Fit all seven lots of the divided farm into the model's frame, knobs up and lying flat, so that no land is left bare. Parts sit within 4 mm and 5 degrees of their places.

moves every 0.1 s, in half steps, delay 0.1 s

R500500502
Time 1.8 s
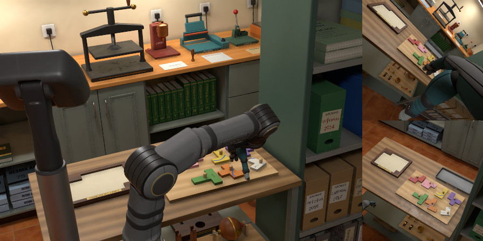C526 R533670520500600500473500596080t513490603i518589604m503590605e480627450

B502497501
B505490503
B511481505
B516472507
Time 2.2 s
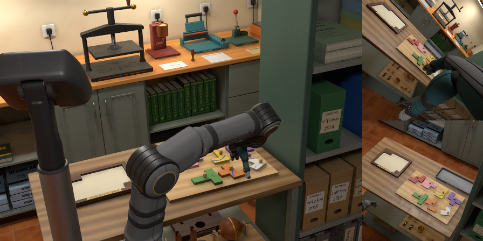C526 R534669522500600500473500596080t513490603i518589604m503590605e481627452

B521463510
B526455512
B529450513
B532446514
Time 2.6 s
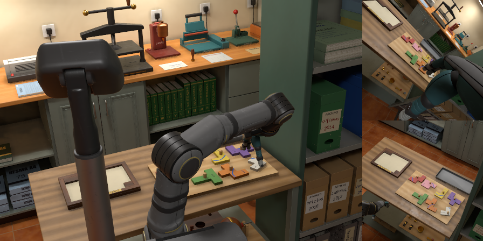C526 R546670538500600500470500595080t513490603i518589604m503590605e493627464

B533443516
B534442516
B533443515
B531445514
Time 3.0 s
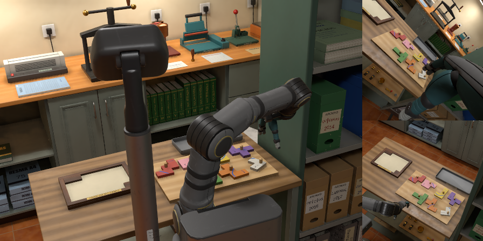C526 R562670562500600500465500594080t513490603i518589604m503590605e512627485

B529449514
B526455512
B522463510
R496498499 B517471508
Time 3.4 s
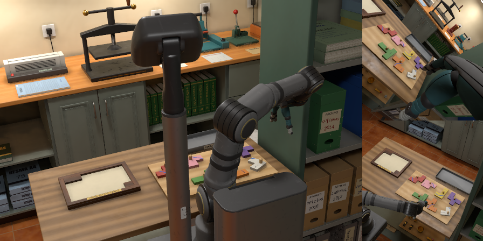C526 R573670581500600500462500593080t513490603i518589604m503590605e528627505

B511480506
B506489503
hold
hold
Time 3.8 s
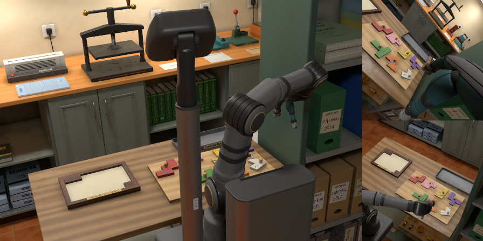C526 R578670590500600500461500592080t513490603i518589604m503590605e534627514

hold
hold
R499502504
R486512510500494500500t500503501i500498501m500499500
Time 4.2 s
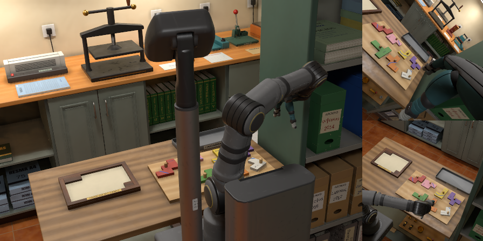C526 R578670590500600500461500592080t513490603i518589604m503590605e534627514

R471524517500488500500t500510503i500494502m500496501
R453540528500478500500t500504501i500496501m500495500
R439552537500470500500t500505500i500495500
R428562542500466500500t500502499i500498499m500496499
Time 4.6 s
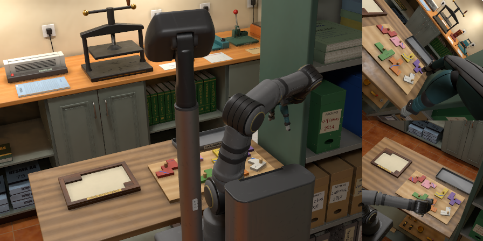C526 R572674593500600500453500588076t513496605i518583606m503586606e534627514

R424566543500464500500t500503500i500498499m500496500
R422566541500464500500t500504500i500496498m500495500
R424566543500464500500t500505500m500492500
R424566543500464500500m500495500
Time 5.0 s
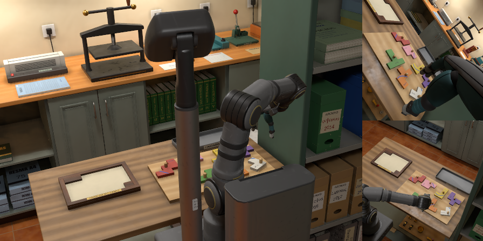C526 R559685600500600500435500576066t513500605i517576607m503580605e533626519

R426564542500464500500t500506500i500495499m500494500
R426564542500464500500m500495500
R428564542500466500500t500505500i500494500m500495500
R437556536500470500500t500504500i500495500m500495500
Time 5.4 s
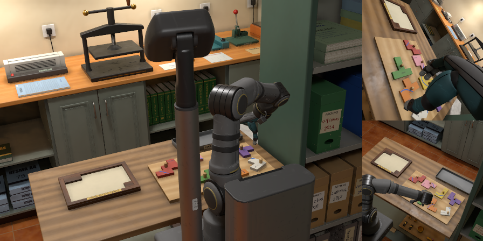C526 R547697607500600500420500561054t513506605i517571605m504573605e526626532

R451544528500476502500t500504500m500495500
R471524517t500504500m500495500
Ri500498500m500499500
R497502503t501514498i500490499m500496499
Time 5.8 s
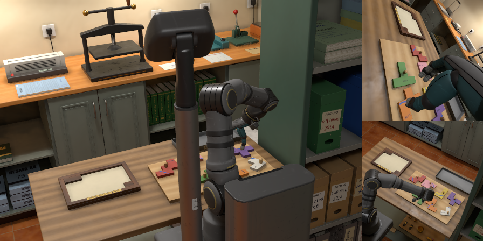C526 R539704612500600500413500550044t513510605i517567605m504567605e521629543

Rt500501500i500499500m500499500
Rt500499500i500502500
hold
hold
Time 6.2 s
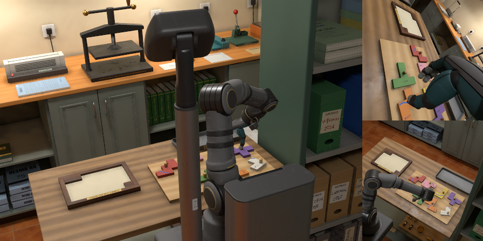C526 R539704612499600500413499550039t513514604i517565605m504566605e520629543

hold
hold
R500498502
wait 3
R491508506500492500500
R482518510500486500500
R467532518500476500500
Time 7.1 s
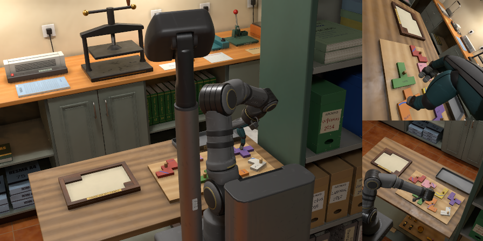C526 R538704612499600500413499549041t513512604i517566605m504566605e520629543

R459542524500468500500
R453546528500464500500
R451548528500462500500
R449548529500462500500
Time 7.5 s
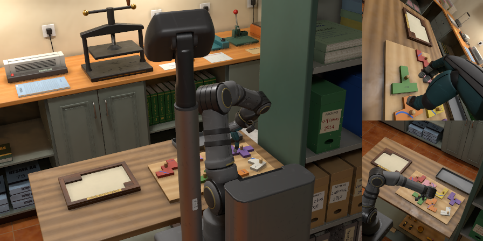C526 R533709615499600500407500536041t513512604i517566605m504566605e517633551

R449548527500460500500
R449548527500460500500
R449548527500462500500
R449548529500462500500
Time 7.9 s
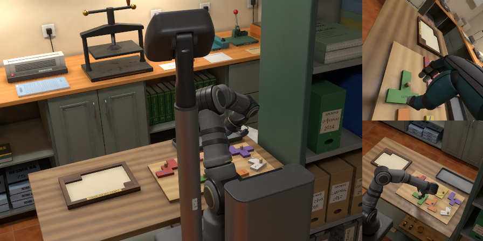C526 R524718620500600499401500511041t513512604i517566605m504566605e514639560

R451546528502462500500e478544544
R459540524502468501500
R467530518502476501500
R481518509500486500500
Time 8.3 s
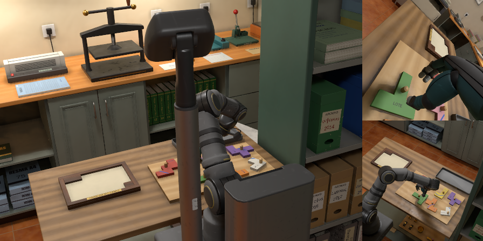C526 R515726625500600500401500488041t513512604i517566605m504566605e511646568

hold
R498502500500498500500
hold
hold
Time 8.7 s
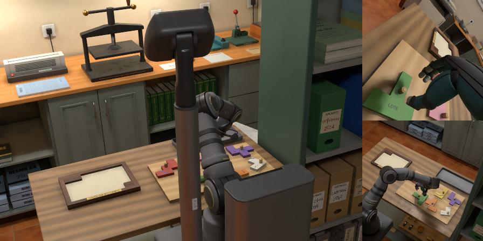C526 R513729626500600500402500482041t513512604i517566605m504566605e510648570

R500504500
R500512498
R499522496
R499528494
R501534494
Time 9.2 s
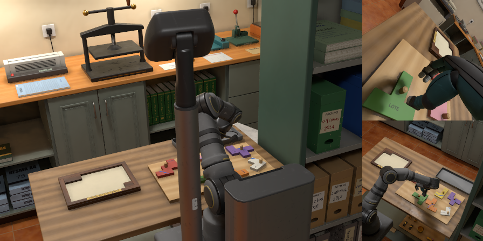C526 R513730626500600500402500482041t513512604i517566605m504566605e510649570

R501536494
R499536496
R499534496
R500530498
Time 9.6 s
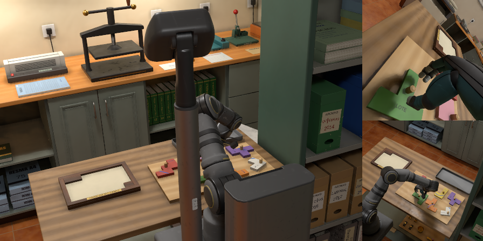C526 R513736625500600500402500482041t513512604i517566605m504566605e510650572

R500524500
hold
hold
hold
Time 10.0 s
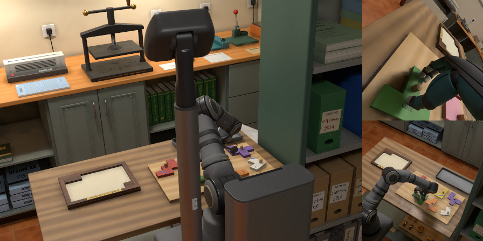C526 R513741625500600500402500482041t513512604i517566605m504566605e510652573

hold
R501500498t500505500i500495500m500495500
Ri500497500m500498500
R501500498t500502500i500499500m500498500
Rt500504500i500495500m500495500
